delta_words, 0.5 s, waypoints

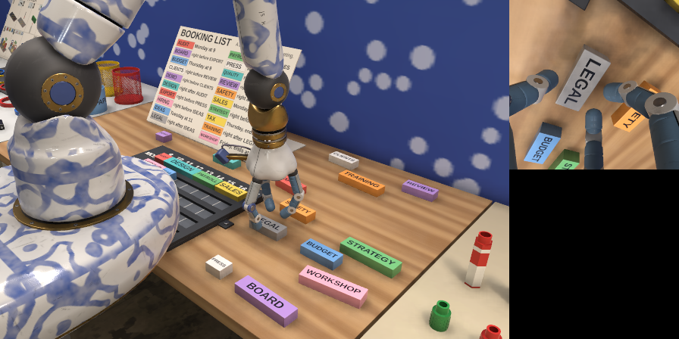R 41 473 786, 8 99 9, 67 -12 73, 41, tips 0 -47 147, 17 10 147, -17 9 146. Base. Camera 514, 0 44 90, 100 -1 0

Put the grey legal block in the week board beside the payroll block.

R down 17 away 1 cw 1 close 1t500500500i500500500m500500500
